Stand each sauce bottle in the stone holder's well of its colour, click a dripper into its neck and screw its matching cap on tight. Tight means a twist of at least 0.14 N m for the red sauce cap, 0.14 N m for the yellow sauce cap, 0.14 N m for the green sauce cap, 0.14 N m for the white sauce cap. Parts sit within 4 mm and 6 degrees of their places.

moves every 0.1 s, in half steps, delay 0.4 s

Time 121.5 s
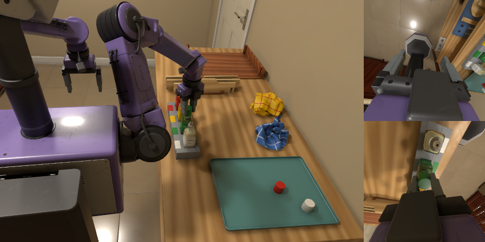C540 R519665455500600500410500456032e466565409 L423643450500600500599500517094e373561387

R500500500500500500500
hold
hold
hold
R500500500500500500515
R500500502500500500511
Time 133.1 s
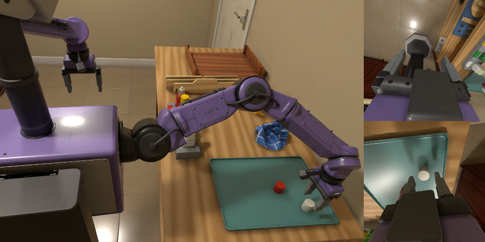C540 R625689373500600500519500402052e553599395 L423643450500600500599500517094e373560388

R500538502
R500528502
hold
hold
hold
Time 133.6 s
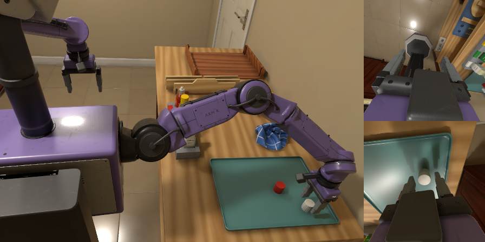C540 R625696373500600500519500402052e554602394 L423643450500600500599500517094e373560388

R500500498500500500460
R500500498500500500460
R500500500500500500468
hold
hold
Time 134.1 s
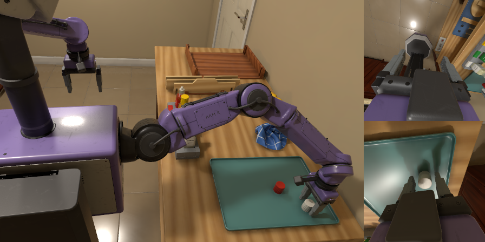C540 R625698374501600500519500402047e554603394 L423643450500600500599500517094e373560388

hold
R498488500
R492472503500498500500
R477448513500490500500
R457430527500476500500
R428422544500452502500
R404422557500430502500
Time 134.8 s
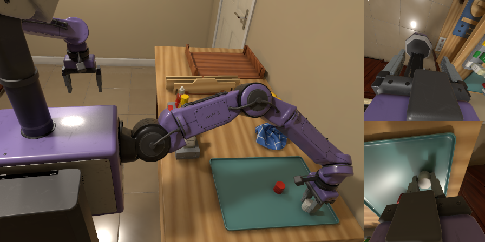C540 R625697374501600500519500402032e554601395 L423643450500600500599500517094e373560388

R387430567500410502500
R379440572500398502500
R379450572498390502500e398416523
R383456569498386502500e399426513
R387458567498384502500e400434501
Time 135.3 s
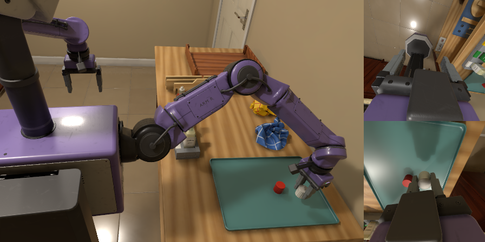C540 R615683380501600500543500410032e544587401 L423643450500600500599500517094e373560388

R391460566500382502500e398446503
R394462564500382502500e399454499
R394462562500382502500e398464501
R394462562498384502500e397468493
R394462564498384502500e391476496
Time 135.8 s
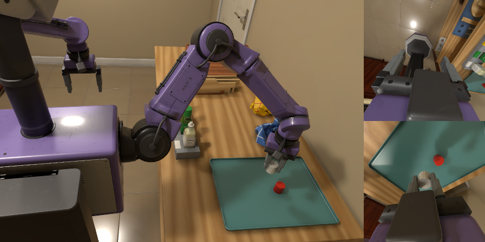C540 R586671397501600500598499479032e516565405 L423643450500600500599500517094e373561388

R394462564500384502500e385486497
R391460566500382502500e384490487
R385460569500382502500e390488466
R381460572500384502500e401486445
R379464572500392502500e412490435
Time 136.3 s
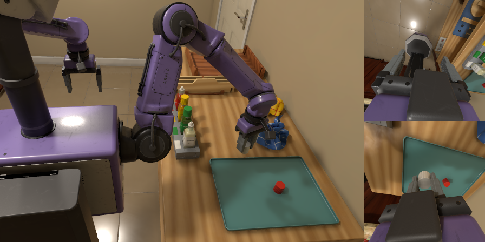C540 R565663409501600500583500556032e497559405 L423643450500600500599500517094e373561388

R379470572500402502500e434490431
R390486564500420502500
R409502554500438502500
R440516537502460502500
R466522522502476502500
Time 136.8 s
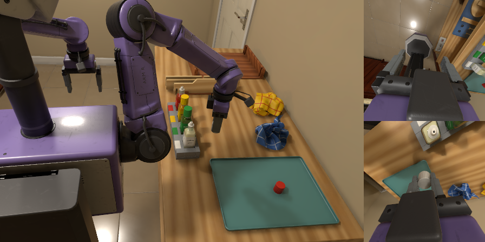C540 R537654426501600500501500600032e470557394 L422643450500600500599500517094e373561388

R487518509
R496508502500496502500
hold
hold
hold
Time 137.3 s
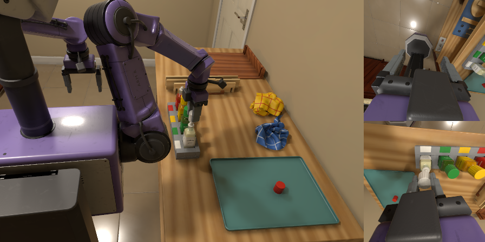C540 R522655435501600500465501594032e466556390 L422643450500600500599500517094e373561388

R500502504
R500506504
R500512504
R500520502
R500524500
R500526498
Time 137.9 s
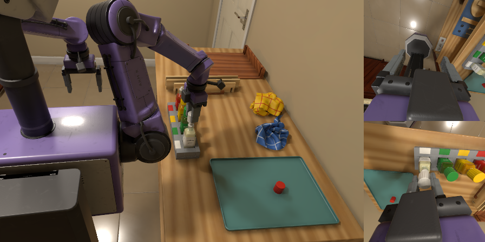C540 R521656435500600500463500593032e467556390 L422643450500600500599500517094e373560388

R500524500
R500522500e504504516
R498518500
R498516500500504500500
R498510500500532500500
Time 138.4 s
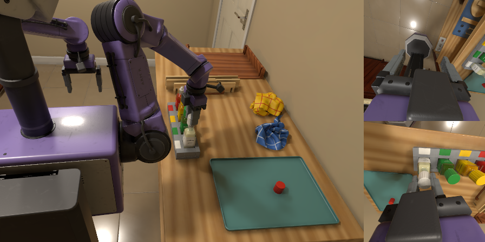C540 R521661436500600500463500593032e470556393 L423643450500600500599500517094e373560388

R500504500500568500500e476514519
R500504500502604500500
R500504500500628500500e479514514
R500504500500640500500e489508509
R500504500500644500500e496502504
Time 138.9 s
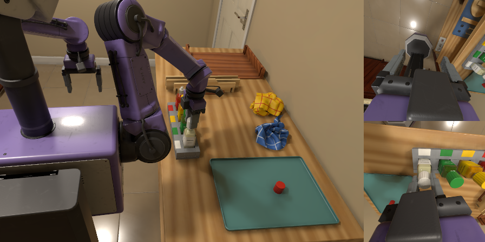C540 R521664436500600500468500595032e469557396 L423643450500600500599500517094e373560388

R500504500500646500500e502500504
R500504500498646500500e504500502
R500504500498646500500e500502504
R500504500500644500500e499504506
R498504500500646502500e500502504
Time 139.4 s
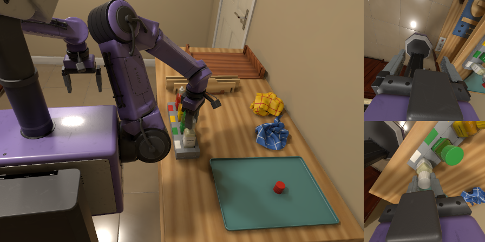C540 R521664436500600500557499582032e465559398 L422643450500600500599500517094e373561388

R498504500500646502500e504498502
R498504500500646502500e504500504
R498504500500646502500e504500504
R498504500500646502500e504500502
R498504500500646502500e504500502
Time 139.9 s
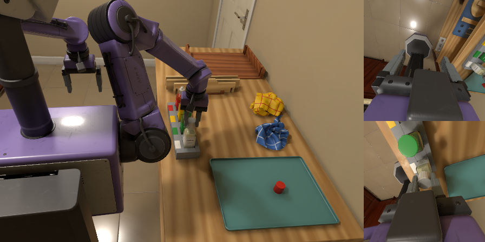C540 R521665436501600500599499485032e465560399 L423642450500600500599500517094e373560388

R498504500500646502500e506500501
R498504500500646502500e506498501
R498504500500646502500e508498499
R496504500502646502500e502500502
R496504502502646502500e500500502
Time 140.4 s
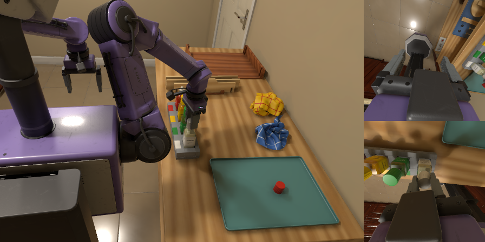C540 R522665436501600500518500402032e465560399 L423643450500600500599500517094e373561388

R498504502502642502500e504498502
R498504502500628502500e508498499
R498504502500606502500e510496497
R498504502500568500500
R498504502502534500500
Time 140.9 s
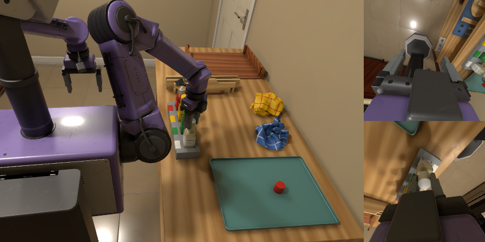C540 R521665436501600500420500440032e465560399 L423642450500600500599500517094e373560388

hold
hold
hold
R500500502500500500500
hold
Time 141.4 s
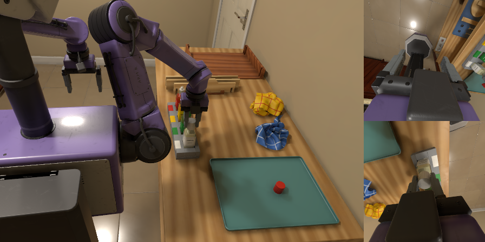C540 R521665436500600500400500496032e465560399 L423642450500600500599500517094e373561387

hold
hold
R500500500
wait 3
R500500500500500500514
R500500500500500500511
hold
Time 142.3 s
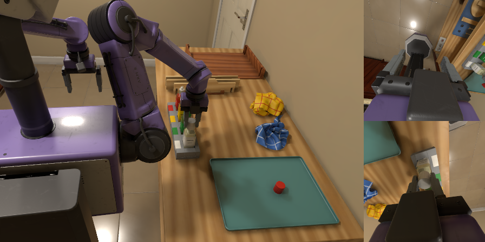C540 R521665436501600500400501497032e465560399 L423643450500600500599500517094e373561387

R498500500500480500500
R498502500500448502500
R498504500500410502500
R500502502500380502500
R502500500502364500500
R500500500502358500500
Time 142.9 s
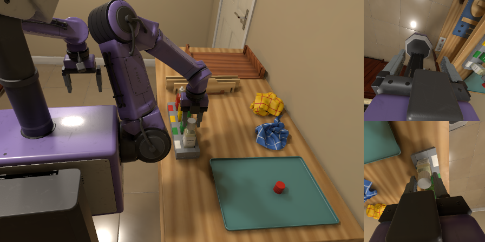C540 R521665436501600500400500494043e465560399 L423643450500600500599500517094e373561387

R500500500502356500500e543484473
R498500500500356500500e525492485
R500500500500356500500e509498495
R500500500500356500500e504500500
R500500500500356500500e498500502
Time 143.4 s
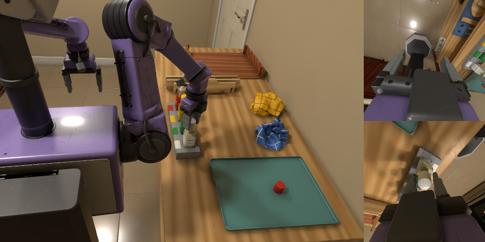C540 R521666436500600500441500419043e476555393 L423643450500600500599500517094e373561388

R500500500500356500500e496500502
R500500500500356500500e500500500
R500500500500356500500e502500498
R500500500500356500500e500500500
R500500500500356500500e498500500
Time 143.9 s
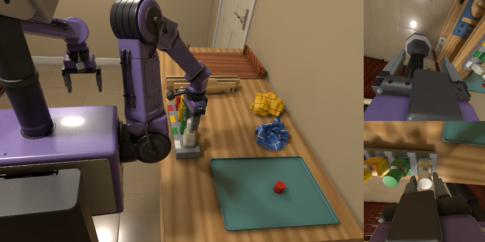C540 R521666436500600500556500417043e479554391 L423643450500600500599500517094e373561387

R500500500500356500500e498500500
R500500498500356500500e502498498
R498500498500356500500e502498498
R500500500500356500500e500498498
R500500500500356500500e496500500
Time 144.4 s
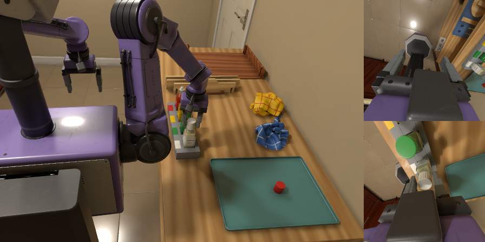C540 R521666436500600500600500503043e479554391 L423643450500600500599500517094e373561387

R500498500502356500500e494500501
R500498500502366500500e502498496
R500500500500384500483e513496491
R500500500500418500500
R500500500500456500500e509498495
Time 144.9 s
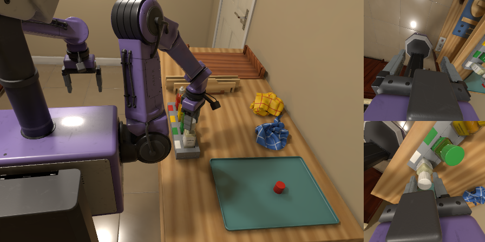C540 R521666436500600500541500591043e480554391 L423643450500600500599500517094e373561387

hold
R500500500500498500492
R500500500500520500500
R500502500500554500500
R500502500500592500500e457514527
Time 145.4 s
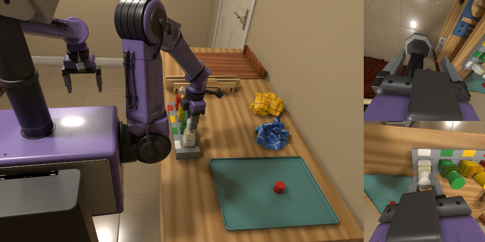C540 R521665436500600500464500593032e482553389 L423643450500600500599500517094e373561387

R500502500500620500500
R500502500500634498500
R500502500498642500500e440528541
R500502500498644500500
R500502500500644500500e461522530
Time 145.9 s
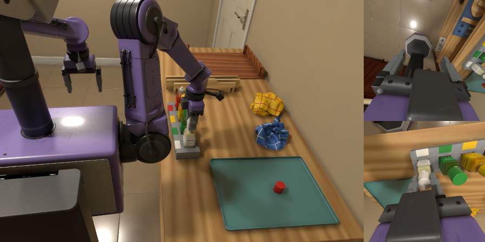C540 R521666436500600500490500599032e478554391 L423643450500600500599500517094e373561387

R498502500500644500500e483510514
R498502500500644500500e498502504
R498502500500644502500e500504504
R498502500500644502500e502502504
R498502500500644502500e506500501
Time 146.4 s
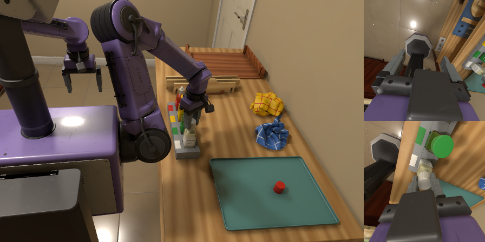C540 R521666436500600500588500547032e465560399 L423643450500600500599500517094e373560388

R498502500500644502500e506498501
R498502500500644502500e506500501
R498504500500644502500e502502504
R496504500500644502500e504500502
R496504500500644502500e508496499
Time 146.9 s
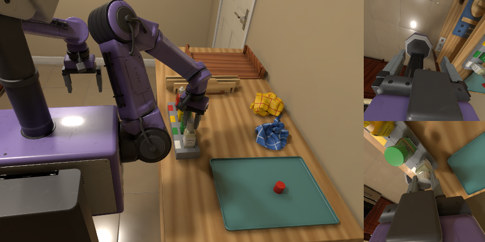C540 R522666436501600500587499450032e465560400 L423643450500600500599500517094e373560388

R498504500502644502500e510494497
R498504500502644502500e504498502
R498504502502644502500e502500502
R498504502500644502500e504500502
R498504502500634502500e510496497
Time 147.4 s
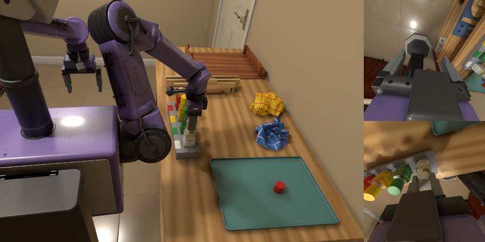C540 R521666436501600500482500402032e465560400 L423642450500600500599500517094e373561387

R498504502500618502500e504498500
R498502502500584500500
R498502500500548500500
hold
hold
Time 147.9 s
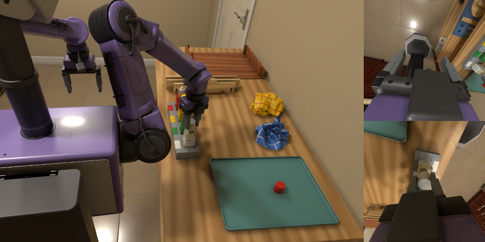C540 R521666436500600500408500460032e465560400 L423643450500600500599500517094e373561387

hold
R500500500500500500500
hold
hold
hold
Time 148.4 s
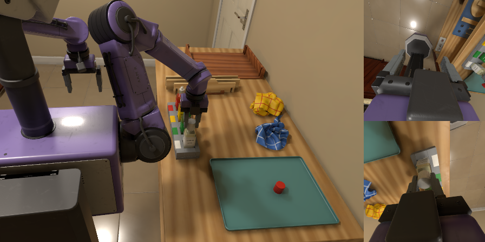C540 R521666436500600501400501496032e464561400 L423643450500600500599500517094e373561387

R500500498500500500520
hold
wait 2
R500498500
R498490500
R498476498500502502500e504490479
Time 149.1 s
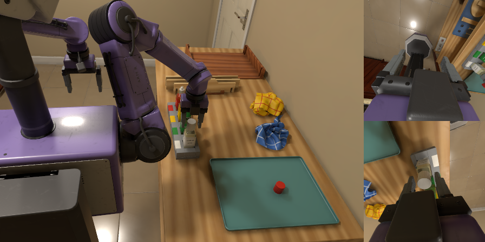C540 R521666436500600500400500496052e465561400 L423643450500600500599500517094e373561387

R504450496e511478456
R515430490500500502500e514474444
R549440472500488500500e532476458
R585468452498474500500e559480483
R610506440498460500500e575490522
R620534434498450500500e579504556
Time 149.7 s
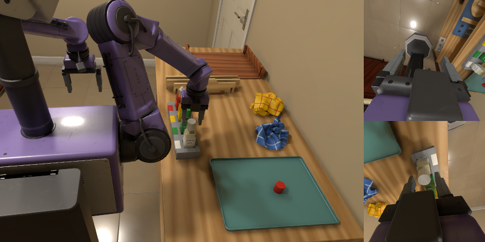C540 R522661436500600501400500497052e465559397 L422643450500600500599500517094e373561387

R621548434500442500500e581518576
R621552432500438498500e594522570
R621552432500432496500e607526555
R621552430500430496500e620524531
R623554430500428496500e628528510
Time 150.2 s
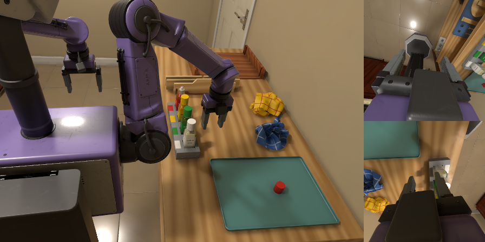C540 R542658425498600500404498472052e477555395 L423642450500600500599500517094e373561387

R623554430500428498500e627534500
R621554430500430498500e623544500
R621552432500434496500e616552495
R619552432500440496500e610562496
R616554435500446496500e604570493
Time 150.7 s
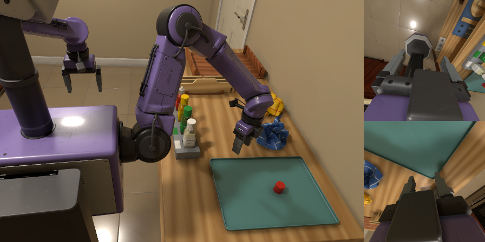C540 R569670410499600500431499427052e502560405 L423643450500600500599500517094e373561387

R602552442500456496500e588570494
R585548452500466496500
R555540470500480498500
R530530483500490498500
R511518495
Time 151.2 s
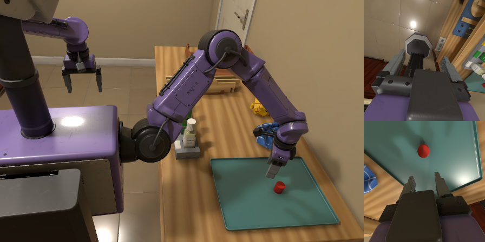C540 R597682395499600500475499403052e532575404 L423643450500600500599500517094e373561387

R504508500
hold
hold
hold
R500510500
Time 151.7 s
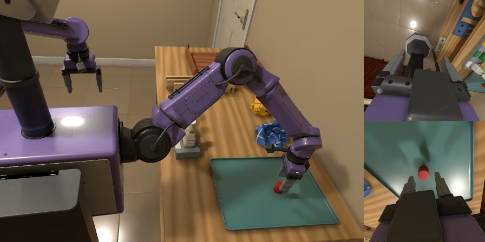C540 R605689391499600500484499401052e540582402 L423643450500600500599500517094e373561387

R500520502
R500536502
R500542502
R500540500
R500528500
hold
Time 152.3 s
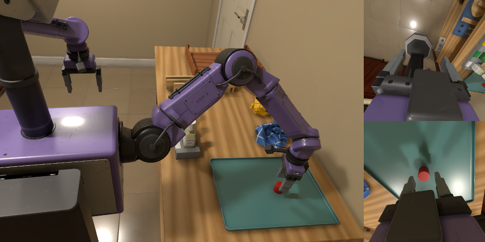C540 R605690391500600500484500401052e540583402 L423643450500600500599500517094e373561387

hold
hold
R500500500502498500460
R500500500502498500460
R500500500500500500465
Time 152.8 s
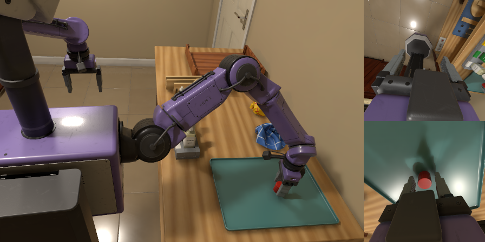C540 R605698391500600499484499401052e543587401 L423643450500600500599500517094e373561387

hold
hold
hold
R498488502
R495472507502498500500
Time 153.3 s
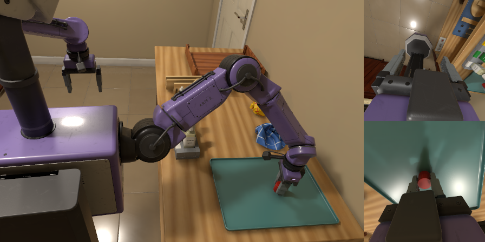C540 R605698391500600500485500401032e543586401 L423643450500600500599500517094e373561387

R480446522502486500500
R462430540500470500500
R439422567500444500500
R421426589500420500500
R413436602500400500500e415438515
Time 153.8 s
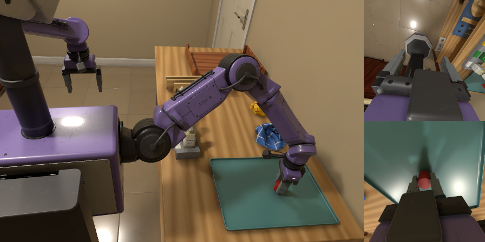C540 R605695392500600500485500401032e541583401 L423643450500600500599500517094e373561387

R409448605498388500500e414452524
R411458600498382502500e423460515
R414464596498380502500e436464501
R418466594500380502500e440472501
R421468589500382502500e445476498
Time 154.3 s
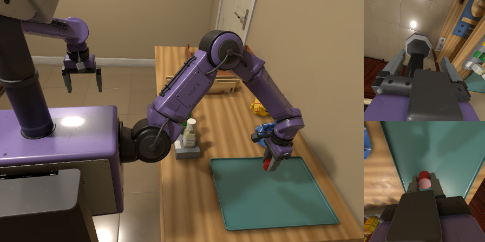C540 R590679409501600501538500407032e523569405 L422643450500600500599500517094e373561387

R423468587500382502500e453480495
R425470585500382502500e457482497
R427470585500382502500e465484494
R429470582500382502500e471488493
R429470582502382502500e471490495
